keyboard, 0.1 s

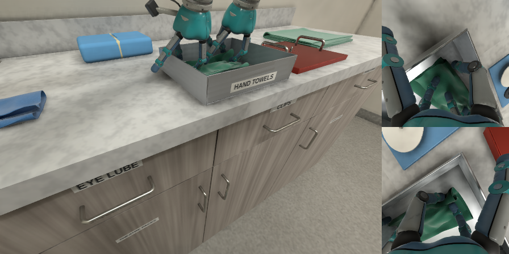R 106 139 508, -15 95 28, 66 30 -68, 16, tips 0 -11 120, 97 0 107, 0 19 122, -95 0 109. L -12 138 437, -18 95 26, -66 -31 68, 36, tips 0 24 123, 99 0 106, 0 -25 123, -101 0 104. Base. Head 0 39. Camera 166, 0 63 78, 100 0 0

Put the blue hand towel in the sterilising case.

R> z18 thumb 0 -4 1 L> x1
